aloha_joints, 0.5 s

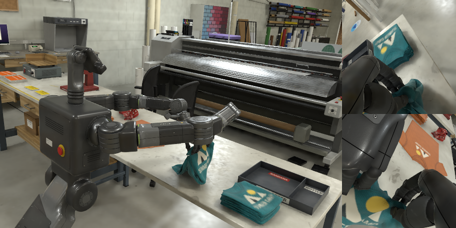R joints 100 42 -99 56 133 -80 -77, 569 -271 176, 0 0 -100, 3 100 0, 5, tips 16 41 124, 22 61 125, 4 61 126, -13 56 122, -28 57 110. L joints 94 -16 -85 55 100 -59 -20, 443 -272 176, -1 0 -100, -4 100 0, 4, tips 16 -37 124, 19 -57 125, 4 -55 126, -13 -51 122, -28 -51 109. Torso joints 283. Base. Camera -596 -1060 778, 71 63 -31, 68 -73 6
[1.637, -0.275, -1.482, 0.959, 1.746, -1.029, -0.341, 0.04, 0.016, -0.037, 0.124, 0.019, -0.057, 0.125, 0.004, -0.055, 0.126, -0.013, -0.051, 0.122, -0.028, -0.051, 0.109, 1.748, 0.728, -1.727, 0.977, 2.318, -1.402, -1.351, 0.05, 0.016, 0.041, 0.124, 0.022, 0.061, 0.125, 0.004, 0.061, 0.126, -0.013, 0.056, 0.122, -0.028, 0.057, 0.110, 0.283, 0.000, 0.000, 0.000]

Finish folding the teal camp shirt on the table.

[1.653, -0.301, -1.501, 0.924, 1.773, -1.016, -0.353, 0.00, 0.019, -0.064, 0.112, 0.020, -0.041, 0.119, 0.004, -0.046, 0.122, -0.012, -0.050, 0.122, -0.028, -0.051, 0.109, 1.749, 0.730, -1.727, 0.958, 2.318, -1.420, -1.366, 0.00, 0.019, 0.066, 0.112, 0.020, 0.048, 0.120, 0.004, 0.052, 0.122, -0.013, 0.056, 0.121, -0.028, 0.057, 0.110, 0.283, 0.000, 0.000, 0.000]
